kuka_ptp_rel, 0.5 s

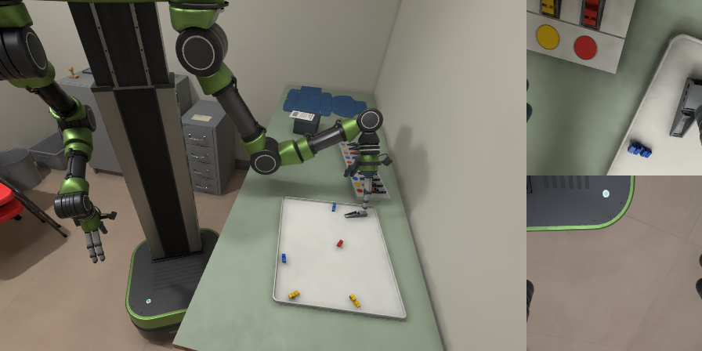R joints -4 -46 121 0 -105 -2, 116 -214 652, 15 3 -99, 98 9 15, 126, tips 0 -75 146, 12 74 147, -12 74 147. L joints 74 22 99 37 -111 115, 267 686 881, -10 1 -100, 99 -14 -10, 126, tips 0 75 145, 12 -74 147, -12 -74 146. Torso joints 557. Base. Camera 860 175 1476, -76 22 -62, 25 97 3

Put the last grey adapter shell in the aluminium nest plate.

L: PTP_REL {A1 -1.66, A2 0.50, A3 -0.33, A4 0.22, A5 1.10, A6 1.46}
L: GRIP(94.7)
L: SET_thumb({thumb_x 0.0, thumb_y -20.3, thumb_z 0.4})
L: SET_index({index_x 0.0, index_y 19.7, index_z 0.4})
L: SET_middle({middle_x 0.0, middle_y 20.8, middle_z 0.7})
